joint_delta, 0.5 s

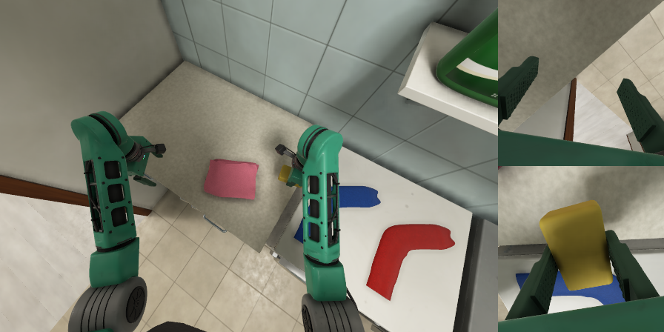R joints -17 -4 53 62 125 144 57, 478 -84 958, 0 3 -100, 99 -10 0, 54. L joints 24 -37 77 71 121 146 21, 367 398 974, 0 0 -100, -97 -24 0, 100. Torso joints 355. Base. Camera 254 15 1551, 35 10 -93, 27 -96 0

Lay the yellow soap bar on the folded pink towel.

R445528481489504495524486 B500500500
